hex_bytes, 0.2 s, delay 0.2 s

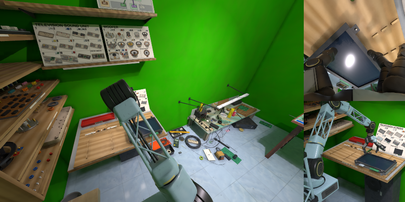R -203 746 764, 2 100 4, 30 -5 95, 90, tips 0 -63 176, 30 124 157, 0 50 178, -30 125 157. Base. Camera 839, 0 54 84, 100 0 0

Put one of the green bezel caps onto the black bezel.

91F7B88027F57EB9BC9B580083D8008008008008007A07A9800800800800800800
